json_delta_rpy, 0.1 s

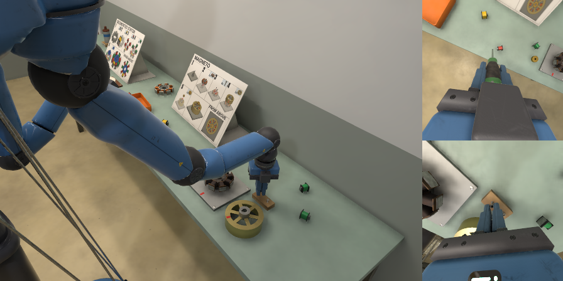R 588 -305 48, 0 0 -100, 66 -75 0, 8. L 448 242 242, 52 0 -85, 0 -100 0, 30. Base. Camera -134 -668 836, 63 51 -59, 64 -77 1

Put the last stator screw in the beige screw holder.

{"right": {"position": {"x": -0.3, "y": -0.2, "z": -1.9}, "grip": 0.07}, "left": {"grip": 0.00}}
